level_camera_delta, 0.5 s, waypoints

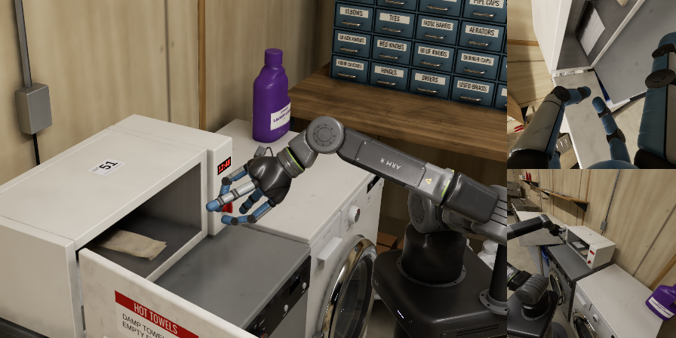R -43 730 1281, -78 62 -11, 57 61 -55, 9, tips 0 -12 147, 111 0 132, 0 13 147, -113 0 131. Camera 1845, 1 44 90, 100 -2 0

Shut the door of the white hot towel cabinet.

R553438366452480498491t500509498i503500497m500489496r500500499
